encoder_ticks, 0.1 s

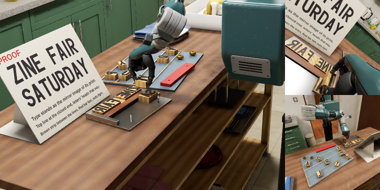R joints 102 24 -107 133 56 -90 117, 407 21 81, 0 0 -100, 100 -8 0, 23, tips 15 20 124, 15 72 125, 7 44 63, -10 42 56, -22 42 51. Torso joints 666. Base. Camera -291 1236 664, 45 -79 -41, -88 -48 -5
3204,2316,835,3560,2685,1022,3383,23,15,20,124,15,72,125,7,44,63,-10,42,56,-22,42,51,666,0,0,2048

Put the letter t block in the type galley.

3189,2248,842,3530,2695,998,3426,8,16,32,122,16,61,123,7,44,63,-10,42,56,-21,42,51,667,0,0,2048
